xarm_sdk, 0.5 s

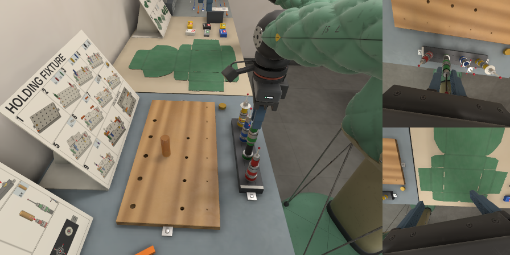R 528 -612 273, 0 0 -100, 0 -100 0, 110. L 542 -52 147, 0 0 -100, -35 -94 0, 21. Base. Camera 798 336 516, -17 -72 -67, -98 22 1
right.set_servo_cartesian([527.7, -611.6, 273.3, -179.9, 0.1, 0.0])
right.set_gripper_position(850)
left.set_servo_cartesian([541.7, -51.7, 146.9, -179.9, 0.1, -20.8])
left.set_gripper_position(164)
base.move(0.0, 0.0, 0.0)

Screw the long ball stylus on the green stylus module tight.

right.set_servo_cartesian([527.6, -611.8, 273.5, -179.8, 0.2, 0.0])
left.set_servo_cartesian([541.8, -52.2, 148.0, -179.8, 0.0, 46.2])
left.set_gripper_position(160)
